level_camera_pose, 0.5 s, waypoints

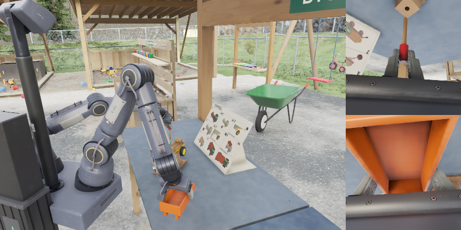R 7 624 839, 20 87 45, -91 0 41, 83. L -43 559 1419, 35 78 52, -84 2 54, 14. Base. Camera 715, -1 32 95, 100 4 0
R502656460520587545409500541083 L489640605535578552416502554014 B500500500

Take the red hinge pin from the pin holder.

R505646473507584553400503509073 L487638603537582543412516544000
